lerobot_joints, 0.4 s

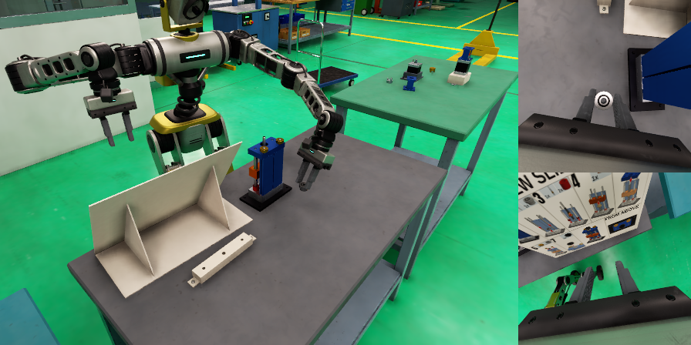R joints 106 81 -87 116 -84 99 -145, 377 -367 293, 14 0 -99, 0 -100 0, 40. L joints 77 13 -90 34 -70 71 103, 605 99 89, -1 -42 -91, -100 3 0, 31. Torso joints 427. Base. Camera 1233 -534 703, -68 49 -55, 59 81 0
{"right_j1.pos": 105.9, "right_j2.pos": 81.3, "right_j3.pos": -87.5, "right_j4.pos": 115.8, "right_j5.pos": -84.3, "right_j6.pos": 98.8, "right_j7.pos": -145.3, "right_grip.pos": 36, "left_j1.pos": 77.5, "left_j2.pos": 13.2, "left_j3.pos": -89.6, "left_j4.pos": 34.0, "left_j5.pos": -70.0, "left_j6.pos": 71.3, "left_j7.pos": 102.6, "left_grip.pos": 28, "t1.pos": 427.4, "forward.pos": 0.0, "left.pos": 0.0, "turn_left.pos": 0.0}

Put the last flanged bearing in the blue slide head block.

{"right_j1.pos": 105.9, "right_j2.pos": 81.3, "right_j3.pos": -87.5, "right_j4.pos": 115.8, "right_j5.pos": -84.3, "right_j6.pos": 98.8, "right_j7.pos": -145.3, "right_grip.pos": 36, "left_j1.pos": 78.9, "left_j2.pos": 13.0, "left_j3.pos": -89.0, "left_j4.pos": 32.4, "left_j5.pos": -69.1, "left_j6.pos": 78.4, "left_j7.pos": 90.6, "left_grip.pos": 19, "t1.pos": 427.4, "forward.pos": 0.0, "left.pos": 0.0, "turn_left.pos": 0.0}
